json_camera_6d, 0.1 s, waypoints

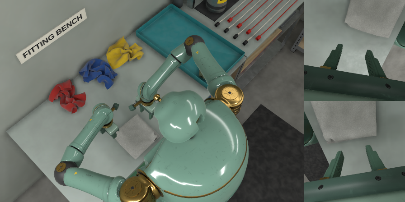R -28 63 1631, -4 53 85, -73 -59 34, 50. L -202 149 1535, 3 46 89, 73 60 -33, 52. Base. Camera 2330, 1 -49 -87
{"right": {"position": [-0.028, 0.063, 1.631], "rotation": [-0.682, 0.607, -0.408, -0.730, -0.594, 0.338], "gripper": 0.050}, "left": {"position": [-0.202, 0.149, 1.535], "rotation": [0.685, -0.657, 0.314, 0.727, 0.600, -0.334], "gripper": 0.052}, "base": [0.000, 0.000, 0.000]}

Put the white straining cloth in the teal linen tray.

{"right": {"position": [-0.028, 0.063, 1.631], "rotation": [-0.682, 0.608, -0.406, -0.730, -0.595, 0.336], "gripper": 0.055}, "left": {"position": [-0.202, 0.150, 1.535], "rotation": [0.682, -0.660, 0.316, 0.731, 0.594, -0.336], "gripper": 0.052}, "base": [0.000, 0.000, 0.000]}
